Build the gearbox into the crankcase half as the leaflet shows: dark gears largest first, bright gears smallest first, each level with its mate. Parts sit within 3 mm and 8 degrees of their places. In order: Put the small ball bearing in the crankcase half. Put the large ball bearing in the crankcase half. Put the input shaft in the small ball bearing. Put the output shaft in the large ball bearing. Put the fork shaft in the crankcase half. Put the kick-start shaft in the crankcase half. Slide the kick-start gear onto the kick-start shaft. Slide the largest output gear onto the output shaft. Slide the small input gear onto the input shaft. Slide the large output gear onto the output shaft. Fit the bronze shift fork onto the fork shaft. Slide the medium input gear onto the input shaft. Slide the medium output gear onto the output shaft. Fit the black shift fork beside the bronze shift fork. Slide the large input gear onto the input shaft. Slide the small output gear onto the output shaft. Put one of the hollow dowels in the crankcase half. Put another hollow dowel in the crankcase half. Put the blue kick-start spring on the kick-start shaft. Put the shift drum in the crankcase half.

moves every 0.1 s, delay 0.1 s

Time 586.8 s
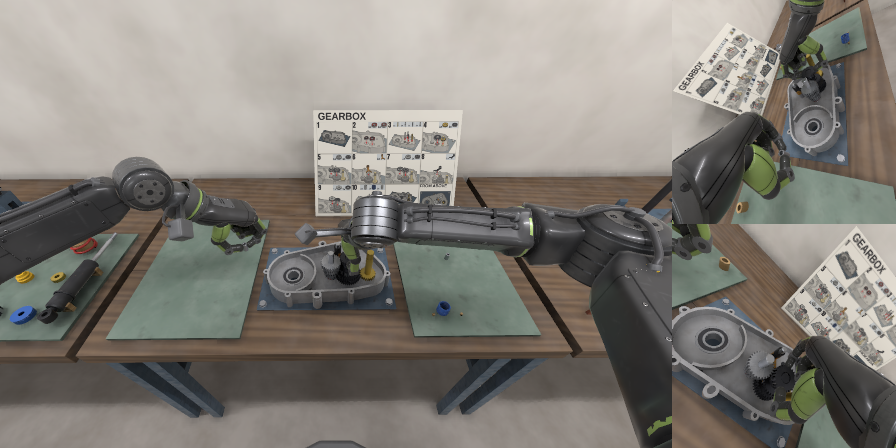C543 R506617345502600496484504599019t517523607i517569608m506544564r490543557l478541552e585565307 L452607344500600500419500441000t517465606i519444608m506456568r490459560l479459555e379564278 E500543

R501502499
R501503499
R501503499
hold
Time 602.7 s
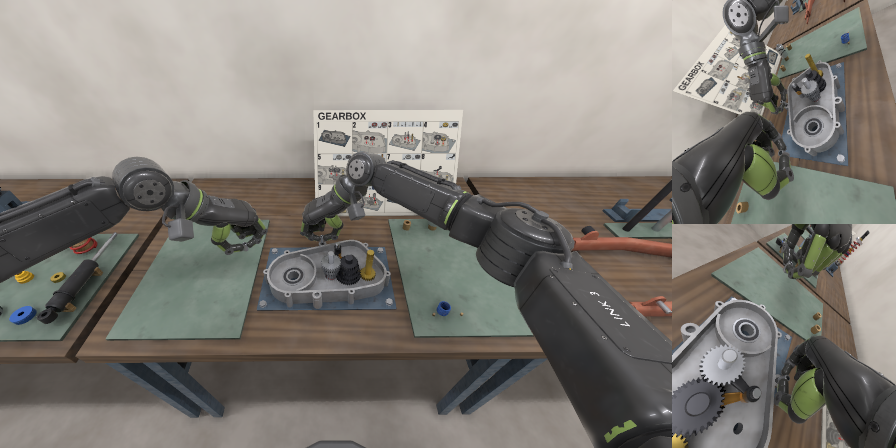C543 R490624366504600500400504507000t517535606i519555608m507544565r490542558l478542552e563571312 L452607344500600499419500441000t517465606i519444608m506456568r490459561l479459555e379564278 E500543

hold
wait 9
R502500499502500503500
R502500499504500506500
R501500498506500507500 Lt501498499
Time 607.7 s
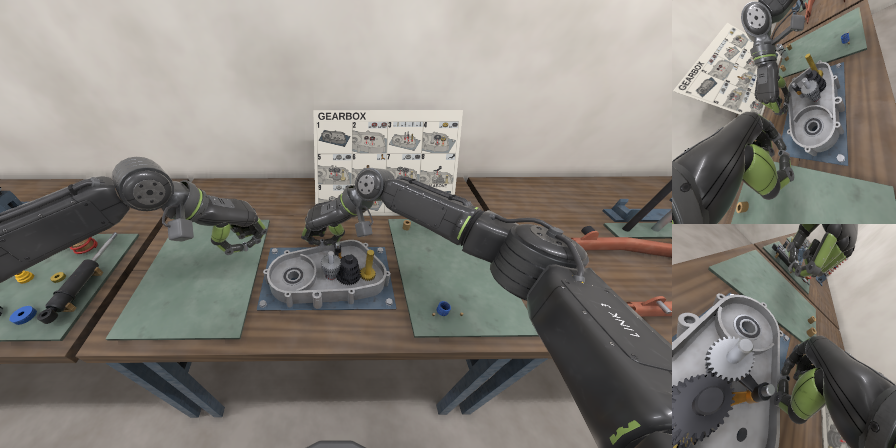C543 R489628366494599508400493507000t517534606i519555608m507544568r490542560l478541554e569576310 L452607344500600500419500441000t517465606i519444608m506456568r490459561l479459555e379564278 E500543

Rt500495501i500505500
Rt500490500i499512499m500500502r500499501l500500501
Rt500490501m500499504r500499503l501499503
Rt500491501m500499505r500498503l501498503
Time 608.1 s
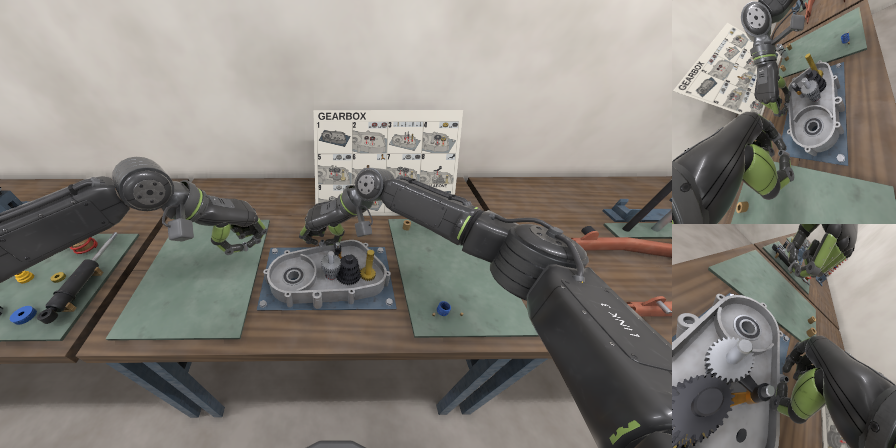C543 R489628366494599508400493507011t517528606i519563608m507544569r490541561l478540555e569576310 L452607344500600499419500441000t517465606i519444608m506456568r490459561l479459555e379564278 E500543

Rt500494500i499501500r500499503l501499503
R502499500m500500502r500500502l500500502
R502497500t501499500r500500502
R501492500t501500499r500500502l500500501
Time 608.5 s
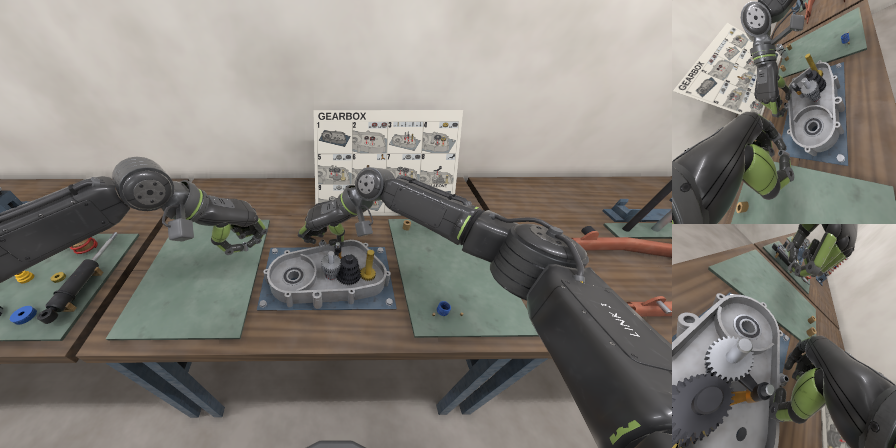C543 R490628366494599508400493507019t517521606i517566607m507543573r490540564l479539559e569576310 L452607344500600500419500441000t517465606i519444608m506456568r490459561l479459555e379564278 E500543

R501488499t500504499
R501483498t500506499m500500501
R501480498e502487503
R501483498t500503501
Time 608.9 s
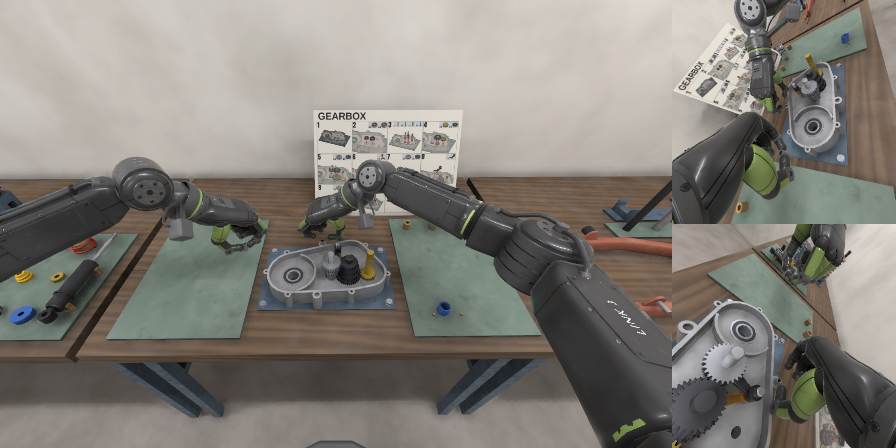C543 R490622366494599508400493507014t517526605i517566607m507543574r490540566l479539559e570574310 L452607344500600499419500441000t517465606i519444608m506456568r490459561l479459555e379564278 E500543

R501491499
Rt500500501
hold
hold
hold
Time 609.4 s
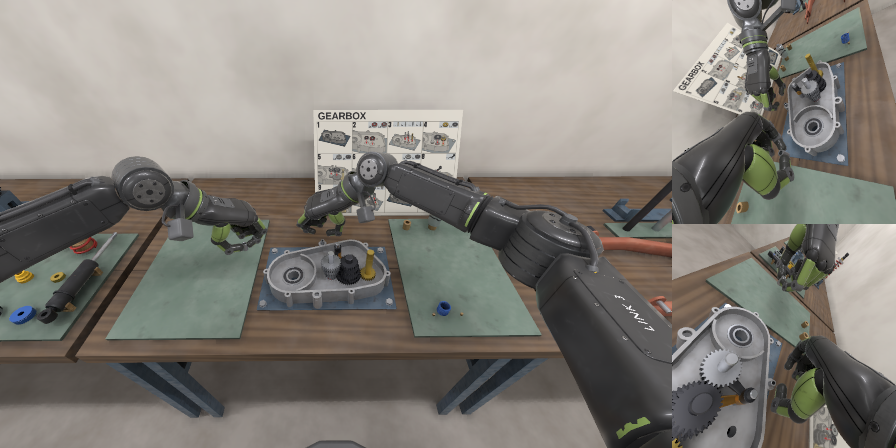C543 R490619366494599508400493507012t517527606i517566607m507543574r490540566l479539559e570571311 L452607344500600500419500441000t517465606i519444608m506456568r490459561l479459555e379564278 E500543

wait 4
Rt500500501i500501502
Rt501495508i499508510m499501510
Rt501481516i500522517m498511531
Rt501471516i503532513m499540546 Lt501499500i501503498
Rt500468508i504529505m500553538
Rt498480501i506515500m502545517
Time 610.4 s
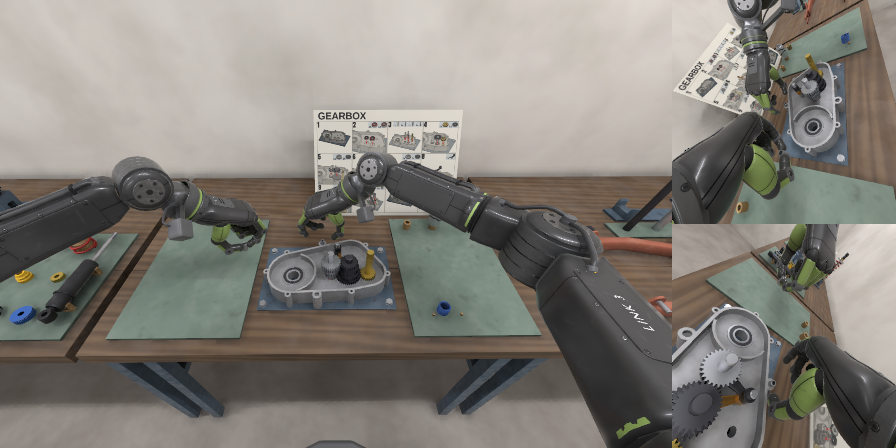C543 R490619366494599508400493507049t518509622i517590625m505556608r490540566l479539559e570571311 L452607344500600500419500441000t517465606i519444608m506456568r490459561l479459555e379564278 E500543

Rt497490498m501526502
Ri503501500m501513499
hold
hold
